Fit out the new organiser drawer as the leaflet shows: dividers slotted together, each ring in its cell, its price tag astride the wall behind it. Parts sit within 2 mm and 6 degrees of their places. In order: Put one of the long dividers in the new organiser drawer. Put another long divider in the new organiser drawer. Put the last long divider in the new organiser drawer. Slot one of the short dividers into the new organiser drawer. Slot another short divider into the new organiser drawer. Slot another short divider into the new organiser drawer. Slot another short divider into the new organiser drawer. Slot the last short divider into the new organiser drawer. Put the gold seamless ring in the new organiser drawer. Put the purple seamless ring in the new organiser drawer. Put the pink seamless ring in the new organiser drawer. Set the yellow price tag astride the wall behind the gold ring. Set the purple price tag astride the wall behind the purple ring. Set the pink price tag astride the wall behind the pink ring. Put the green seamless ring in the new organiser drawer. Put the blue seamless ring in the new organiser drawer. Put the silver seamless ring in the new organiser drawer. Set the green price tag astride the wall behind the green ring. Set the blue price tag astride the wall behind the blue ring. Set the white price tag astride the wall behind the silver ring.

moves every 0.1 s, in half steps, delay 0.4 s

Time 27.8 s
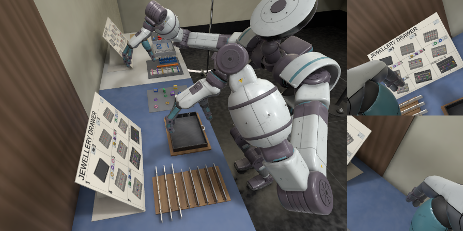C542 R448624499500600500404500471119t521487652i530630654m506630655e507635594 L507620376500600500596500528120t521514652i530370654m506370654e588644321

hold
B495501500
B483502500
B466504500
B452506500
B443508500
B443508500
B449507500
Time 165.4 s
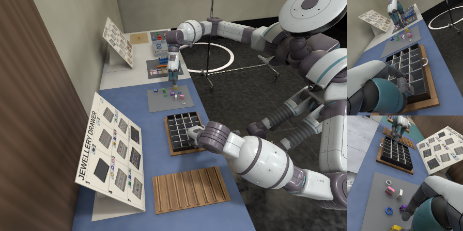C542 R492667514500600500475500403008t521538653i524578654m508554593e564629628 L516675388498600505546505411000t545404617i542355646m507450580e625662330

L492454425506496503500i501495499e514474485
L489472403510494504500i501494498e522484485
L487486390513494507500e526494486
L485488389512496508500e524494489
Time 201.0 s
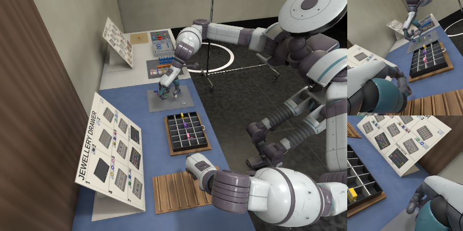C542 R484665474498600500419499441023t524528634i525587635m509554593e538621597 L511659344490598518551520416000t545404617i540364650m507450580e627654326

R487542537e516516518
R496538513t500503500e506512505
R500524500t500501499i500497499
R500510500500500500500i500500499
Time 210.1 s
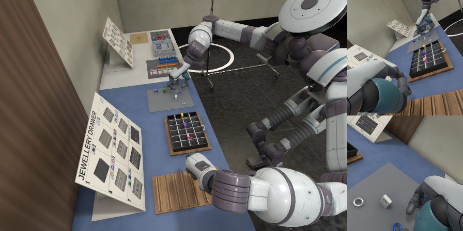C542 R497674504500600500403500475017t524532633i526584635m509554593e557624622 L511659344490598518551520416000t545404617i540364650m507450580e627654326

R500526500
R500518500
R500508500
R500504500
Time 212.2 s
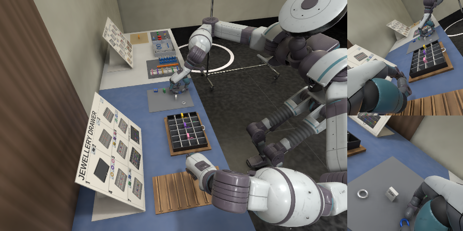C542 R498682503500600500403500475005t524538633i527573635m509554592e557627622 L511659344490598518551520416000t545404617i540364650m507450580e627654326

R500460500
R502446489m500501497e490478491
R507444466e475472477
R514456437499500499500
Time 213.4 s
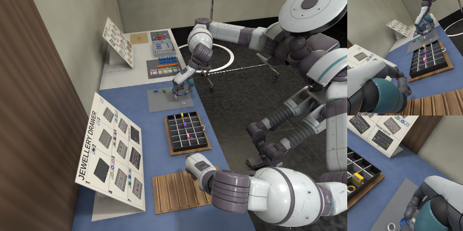C542 R504670478501600499403501476006t524538634i527573636m509555583e542621603 L511660344490598517551520416000t545404617i540364650m507450580e627654326

R527500381e458500386
R529502383e464502383
R526500383497498500500e472498382
R524504391e480500392
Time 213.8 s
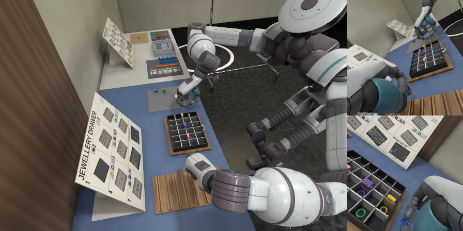C542 R510669454501600498403500476005t524538634i527573636m509555583e530621581 L511659344490598517551520416000t545404617i540364650m507450580e627654326

R521512406497500500500e486506406
R514522434e491512435
R507528466
R501526490
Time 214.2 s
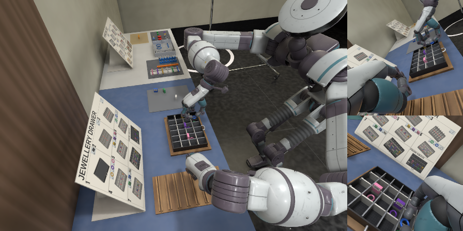C542 R515669430502600496403501475005t524538634i527573636m509555583e523621557 L511659344490598517551520416000t545404617i540364650m507450580e627654326

R500514500
hold
hold
Rt500503499i500497499
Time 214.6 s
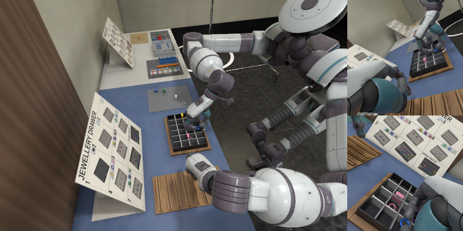C542 R518674418502600496403501476005t524538634i527573636m509555583e521622542 L511659344490598518551520416000t545404617i540364650m507450580e627654326

Rt500501500i500499500
Rt500499500i500501500
hold
Rt500498500i500502500
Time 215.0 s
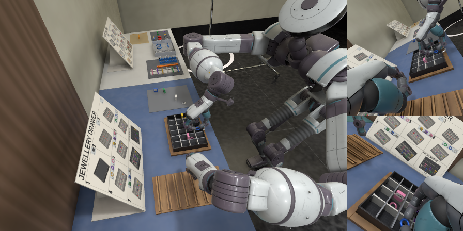C542 R518675418501600495403500475005t524538634i527573636m509555583e521624542 L511659344490598518551520416000t545404617i540364650m507450580e627654326

Rt500497500i499506500m500499504
Rt500494500i499508499m500499506
Rt500494499i499509499m500500507
Rt500497500m500500505
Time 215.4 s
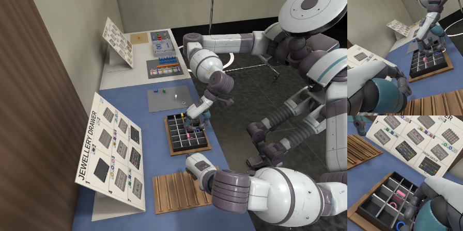C542 R518675419501600495403500475007t524538634i527574636m509555583e521624542 L511659344490598518551520416000t545404617i540364650m507450580e627654326

Rm499500504
R500498503t500501500
R498482514m500500501
R493468531
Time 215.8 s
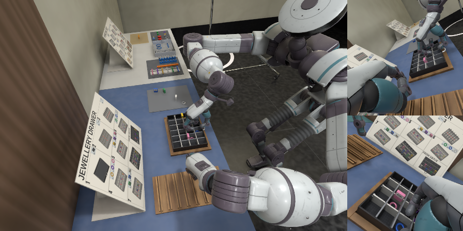C542 R518675419501600495403500475017t524532633i526583635m509554590e521624542 L511659344490598518551520416000t545404617i540364650m507450580e627654326

R484470562501500501500e507482563
R480484590e514486589
R474494609503500500500e520494608
R473498616503500500500e526500616
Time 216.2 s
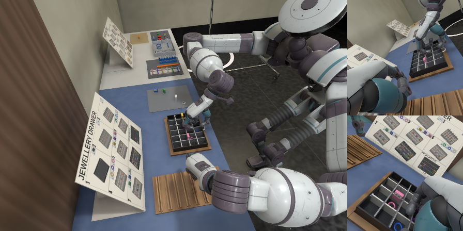C542 R518673420501600495403500475017t524532633i525585635m508554593e521623543 L511660344490598518551520416000t545404617i540364650m507450580e627654326

R471502615503500500500e533500615
R471502615503500500500e539502612
R472498613504500498500e545498611
R474502614504500498500e548502604
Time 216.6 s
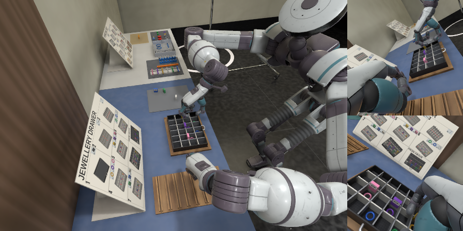C542 R513670438500600496403500475017t524532633i525585635m509554593e523621559 L511659344489598518551520416000t545404617i540364650m507450580e627654326

R475502607503500500500e551502595
R480512596503500500500e549508586
R486520563
R493526531
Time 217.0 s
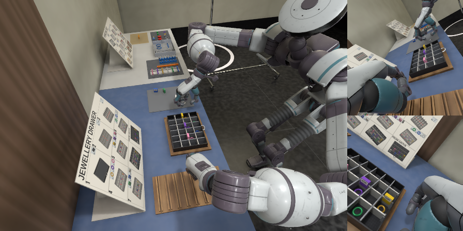C542 R507670461500600498403500475017t524532633i525585635m509554593e530621582 L511659344490598518551520416000t545404617i540364650m507450580e627654326

R498522509
R500508500
hold
hold
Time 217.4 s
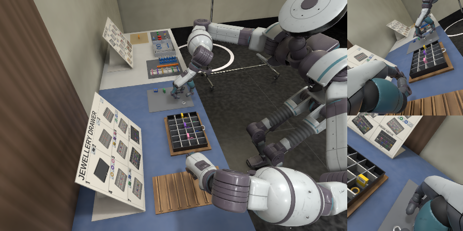C542 R503672478500600499403500475017t524532633i525585635m509554593e540622600 L511659344489598517551520416000t545404617i540364650m507450580e627654326

R500500500
R500508500
R500520500
R500528500
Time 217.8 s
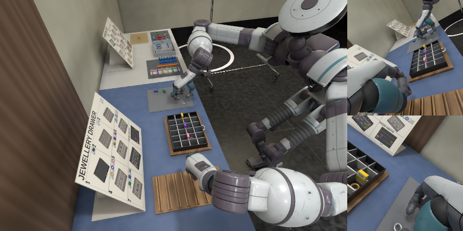C542 R503674478500600500403500475017t524532633i525585635m509554593e540624601 L511659344490598518551520416000t545404617i540364650m507450580e627654326

R499530499
R499526499501500501500
R500522500
R500514500
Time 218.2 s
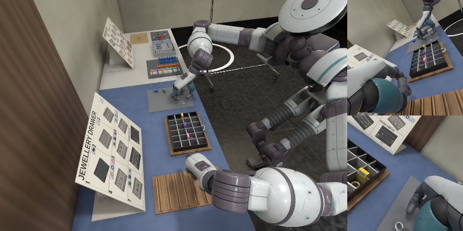C542 R503677478500600500403500475017t524532633i525585635m509554593e540625601 L511659344490598518551520416000t545404617i540364650m507450580e627654326

R500508500
hold
hold
Ri500499500
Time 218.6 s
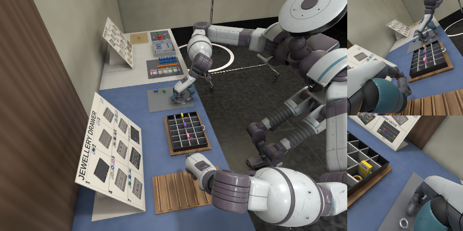C542 R503682478500600501403500475017t524532633i525585635m509554593e540627601 L511659344490598518551520416000t545404617i540364650m507450580e627654326

Rt500501500
Rt500505500i500495500
hold
Ri500495500
Ri500495500
Rt500501500i500495500
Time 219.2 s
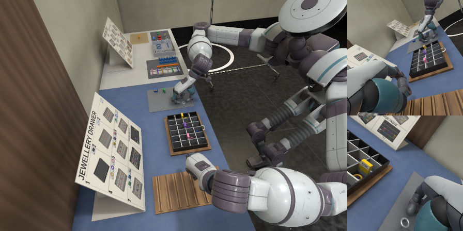C542 R503682478500600500403500475016t524533633i526584635m509554593e540628601 L511659344490598518551520416000t545404617i540364650m507450580e627654326

Rt500502500i500495500
Rt500503500i500495500
Rt500503500i500495500
Rt500500499i500499500
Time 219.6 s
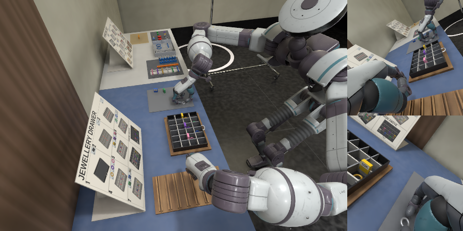C542 R503682478500600500403500475008t524537633i526577635m509554593e540628601 L511659344490598518551520416000t545404617i540364650m507450580e627654326

R500500500t501502498i501498498m500500498
Rm500499496
Rt501504499i501497499
R500494500t500504499m500500496e500492500
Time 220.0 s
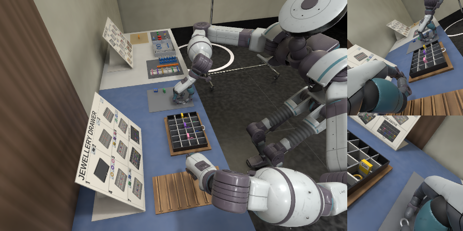C542 R503682478500600500403500475005t524539634i527573636m509554593e540628601 L511659344490598518551520416000t545404617i540364650m507450580e627654326

R500486500m500500496e500486503
R500470500m500500496
R500456497
R501446482i500496498m500501498
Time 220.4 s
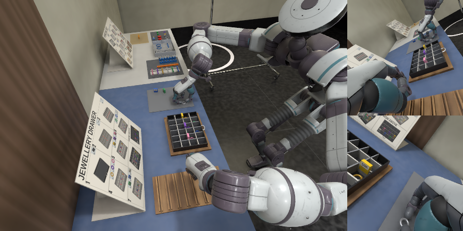C542 R503682478500600500403500475005t524539633i527573636m509553589e540628601 L511659344490598518551520416000t545404617i540364650m507450580e627654326

R505450462
R514468431499500499500e463480439
R519484409e454482417
R522496393499500499500e449492399
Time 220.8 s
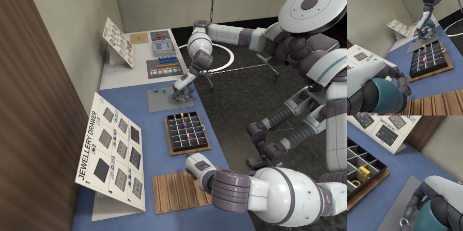C542 R503676478500600500403500475005t524539633i527573636m509554584e540625601 L511659344490598518551520416000t545404617i540364650m507450580e627654326

R523500389e451498393
R523502389497500500500e457502390
R523500389e463500393
R524504391497500500500e470502388
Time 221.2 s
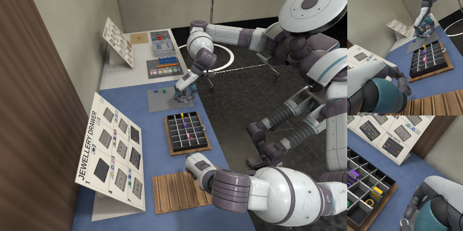C542 R506669463500600499403500475005t524539633i527573636m509555583e534621589 L511659344490598517551520416000t545404617i540364650m507450580e627654326

R524498391e475498388
R525498390497500500500e480500392
R525500390e485500389
R523500389496500502500e491500391
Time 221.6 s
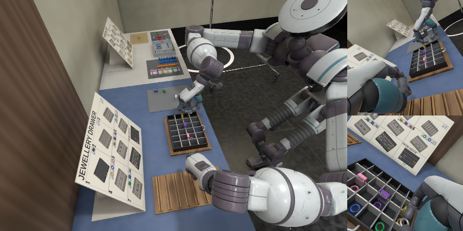C542 R511670441501600498403501475005t524539633i527573636m509555583e525621567 L511660344490598517551520416000t545404617i540364650m507450580e627654326

R522502393e497500394
R521510408497500500500e500506408
R517516426497500500500e503510429
R509526457e502516459
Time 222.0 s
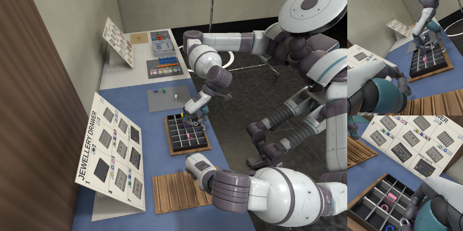C542 R516670419501600497403501476005t524539633i527573636m509555583e521621544 L511659344490598517551520416000t545404617i540364650m507450580e627654326

R502526483e501514487
R500520500
hold
hold
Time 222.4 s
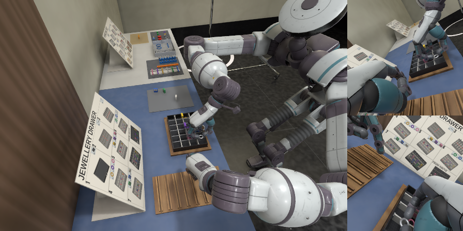C542 R520672401502600496403501475005t524539633i527573636m509555583e521621525 L511659344490598518551520416000t545404617i540364650m507450580e627654326

hold
Rt500502499i500497498
Rt500501500i500499500
Rt500499500i500501500
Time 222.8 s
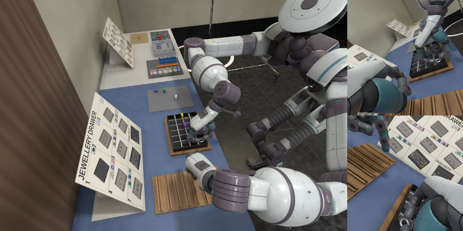C542 R521675400501600495403500475005t524539633i527573636m509555583e521623523 L511659344490598518551520416000t545404617i540364650m507450580e627654326

hold
Rt500498500i500502500
Rt500497500i499505500m500500504
Rt500494500i499508499m500500506
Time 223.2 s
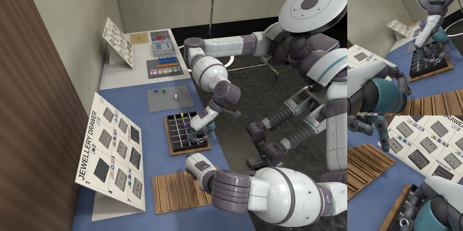C542 R521675400501600495403500475005t524539634i527573636m509555583e521623523 L511659344490598518551520416000t545404617i540364650m507450580e627654326

Rt500494500i499508500m500500507
Rt500496500m500500505
Rt500499500i500503500
R500496500t500501500m500500502
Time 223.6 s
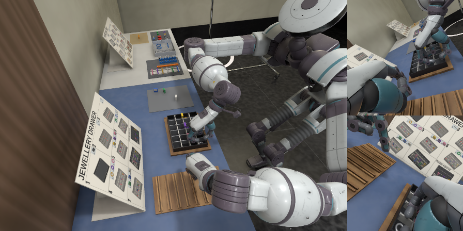C542 R521675400501600495403500475010t524536633i526577636m509554586e521623523 L511659344490598518551520416000t545404617i540364650m507450580e627654326

R500476500
R497454506
R488446527
R478452553e498472555
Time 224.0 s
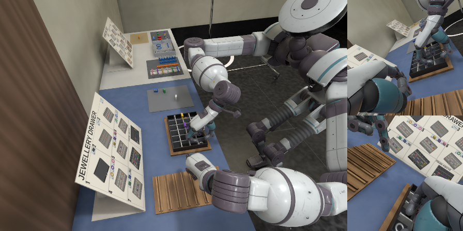C542 R521675400501600495403500475017t524532633i526584635m509554592e521623523 L511659344490598518551520416000t545404617i540364650m507450580e627654326

R465472582e498482588
R459488598503498500500e502492599
R454498607e506504609
R452498608e512502611
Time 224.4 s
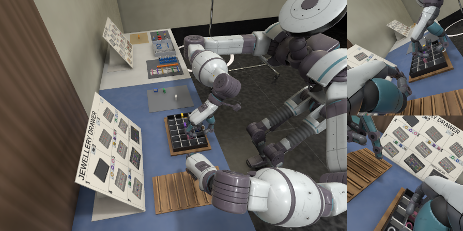C542 R519667404501600495403500475017t524532633i526585635m509554593e521620525 L511659344490598518551521416000t545404617i540364650m507450580e627654326

R452500608501498499500e516506615
R457500607e522504609
R455498605503498500500e526502605
R455498605e531502605
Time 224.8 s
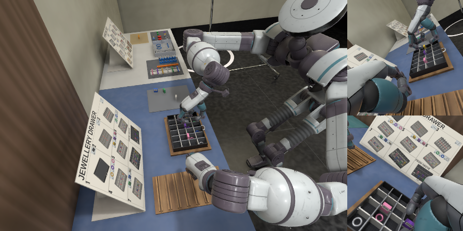C542 R511664423501600496403500475017t524532633i526585635m509554593e521618544 L511659344490598518551520416000t545404617i540364650m507450580e627654326

R457502607e536506603
R454500607e540504599
R455502608503498500500e542506596
R455502608e545506587
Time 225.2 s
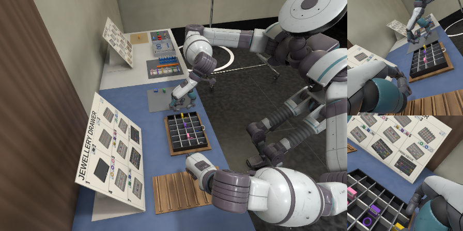C542 R501664445501600497404500473017t524532633i526585635m509554593e525619567 L511659344489598518551520416000t545404617i540364650m507450580e627654326

R457502607e549506588
R455500608501498501500e552504583
R455502608e553504578
R455500605
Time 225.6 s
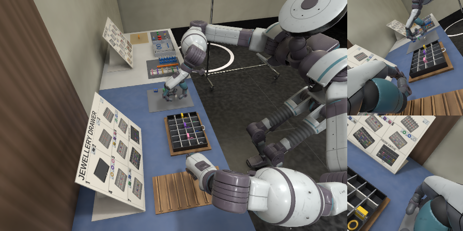C542 R492664466501600498404500472017t524532633i526585635m509554593e533620587 L511659344490598518551520416000t545404617i540364650m507450580e627654326

R458500600501500499500
R461500589503500500500
R472498569
R481500548e524498527
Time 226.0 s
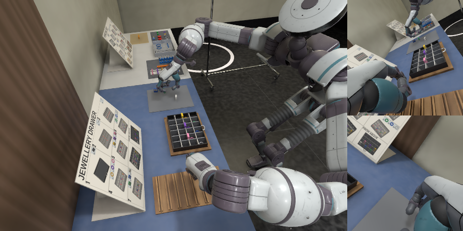C542 R483664488500600499404500471017t524532633i526585635m509554593e543621604 L511659344489598518551520416000t545404617i540364650m507450580e627654326

R491500524e513494515
hold
hold
hold
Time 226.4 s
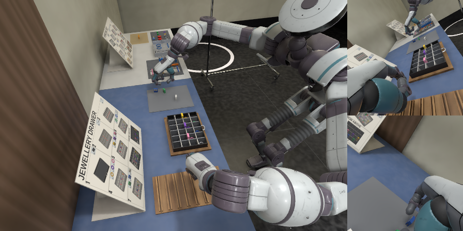C542 R475664504500600500404500471017t524532633i526585635m509554593e551622615 L511659344490598518551520416000t545404617i540364650m507450580e627654326

R500500500
Rt500499501i499501502
Rt501492510i498510512
R500500500500498500500t501479519i496527519
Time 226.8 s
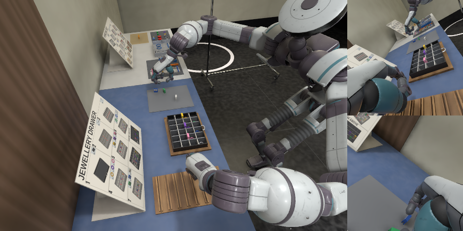C542 R475664506500600500404500471017t524532633i526585635m509554593e552622617 L511659344490598518551520416000t545404617i540364650m507450580e627654326

Rt501467518i497535514
Rt498465508i499530504
Rt497477500i500514499
Rt497488498i500506499
Ri500503499
hold
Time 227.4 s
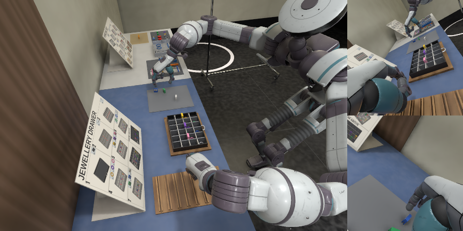C542 R475664506500600500405500470053t525511652i521613654m509554593e553622617 L511659344490598518551520416000t545404617i540364650m507450580e627654326

hold
hold
hold
hold
hold
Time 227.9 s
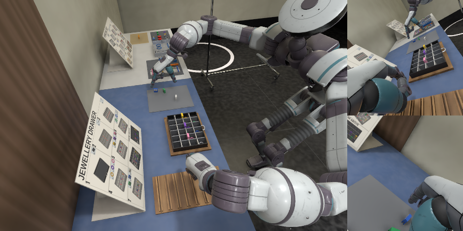C542 R475664506500600500405500470085t522486652i521630653m509554593e553622617 L511659344490598518551520416000t545404617i540364650m507450580e627654326

hold
Rt500507501i500491502 L504502534497502500500
R500502500t500510501i500487502 L510506569496502499500
Rt500512501i500486501 L514510600493502496500
R499504501t500511500i500489500 L517510608493502496500e506508500
Rt500511500i500490500 L516512615493504496500e497506503
R500504500t500510500i500490500 L516510615493504496500e490508507
R501504499t500510500i500490500 L516512615494504495500e482510511
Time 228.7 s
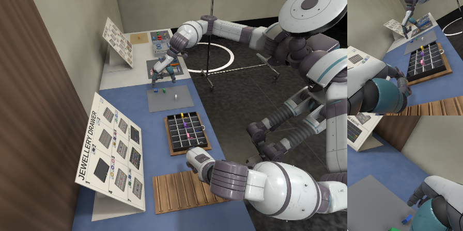C542 R475665506500600500405500470071t522495653i522618655m509554593e553622617 L512660353490598515550518416000t545404617i540364650m507450580e628655326

R500506500t500511500i500490500 L518510614494504495500
R500506500t500511500i500489500 L516510615493504496500
Rt500510500i501489500 L517508618493504496500
R500502500t500509500i501489500 L518510617493504496500
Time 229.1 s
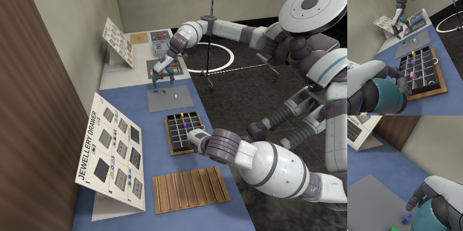C542 R475665506500600500405500470051t522508653i522605655m509554593e553622617 L515663376494599509549511413000t545404617i540364650m507450580e628657327

R500504500t500509500i501489500 L516514613494502495500
Rt500509500i501489500 L514530589496502496500e470510521
R500504500t500510500i501495500 L508544562497502497500
Rt500510500i501495500 L506552529
